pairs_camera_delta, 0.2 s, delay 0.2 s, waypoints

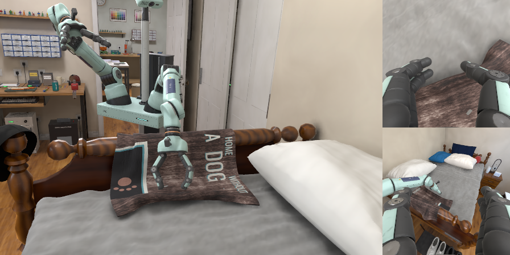R -431 -344 1175, 61 61 -50, -73 19 -66, 152, tips 0 -92 177, 15 91 178, -15 91 178. L -68 207 1058, 2 97 -23, -99 5 13, 65, tips 0 45 177, 15 -43 179, -15 -43 179. Camera 1526, 5 -95 -32

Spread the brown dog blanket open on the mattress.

R: position x=+0 y=+0 z=+0 rotation rx=-0.2 ry=+0.6 rz=+0.2 thumb thumb_x=+0 thumb_y=+0 thumb_z=+0 index index_x=+0 index_y=-1 index_z=+0 middle middle_x=+0 middle_y=+0 middle_z=+0 | L: position x=-93 y=+13 z=-26 rotation rx=-5.6 ry=+15.7 rz=-0.6 grip=+1 thumb thumb_x=+0 thumb_y=+0 thumb_z=+0 index index_x=+0 index_y=+0 index_z=-1 middle middle_x=+0 middle_y=+0 middle_z=+0
